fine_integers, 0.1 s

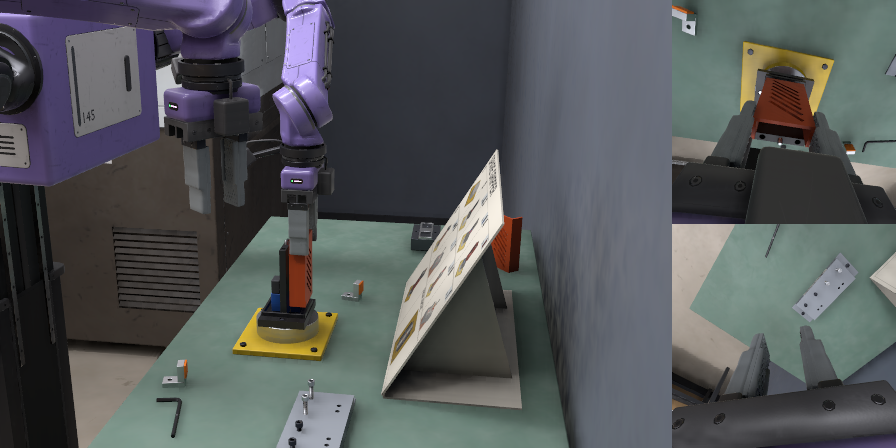R 461 -331 332, 0 0 -100, 54 84 0, 34. L 446 12 166, 0 0 -100, 12 -99 0, 57. Base. Camera 838 -1147 593, -27 91 -31, 96 28 0
46099,-33051,33219,8926,30118,27,3379,44559,1237,16572,-31352,-1954,77,5709,0,0,0

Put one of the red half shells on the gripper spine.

46095,-33070,33216,8925,30116,25,3379,44121,1080,16097,-31347,-1953,73,4709,11,-1,4
